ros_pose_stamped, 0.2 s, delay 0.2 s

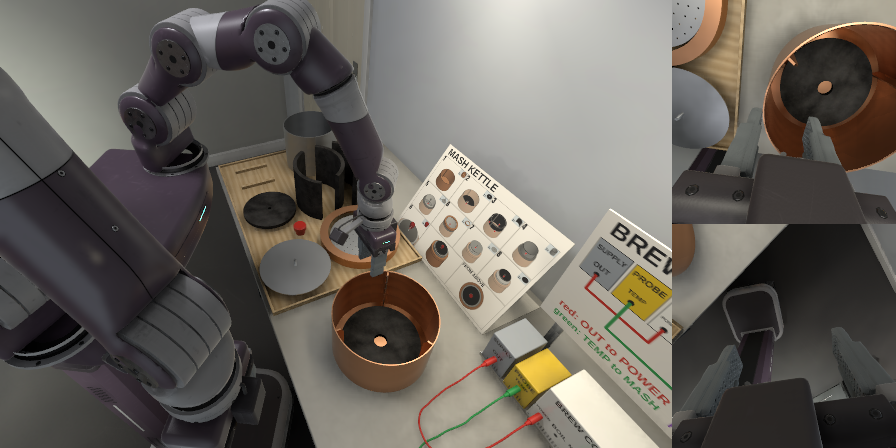R 323 -284 362, 0 0 -100, 0 -100 0, 94. L 477 113 204, 1 -1 -100, 51 -86 1, 44. Base. Camera 453 -404 819, -7 71 -70, 99 10 0
right_pose: {position: {x: 0.3227, y: -0.2837, z: 0.3615}, orientation: {x: -1.000, y: 0.000, z: 0.002, w: 0.001}}
right_gripper: {position: 0.0940}
left_pose: {position: {x: 0.4774, y: 0.1129, z: 0.2038}, orientation: {x: 0.964, y: 0.266, z: 0.005, w: 0.005}}
left_gripper: {position: 0.0439}
base: {forward: 0.0000, left: 0.0000, turn_left: 0.000}

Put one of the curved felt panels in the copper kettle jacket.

right_pose: {position: {x: 0.3228, y: -0.2826, z: 0.3619}, orientation: {x: -1.000, y: 0.000, z: 0.001, w: 0.000}}
left_pose: {position: {x: 0.4259, y: 0.2071, z: 0.2109}, orientation: {x: 0.894, y: 0.449, z: -0.001, w: 0.000}}
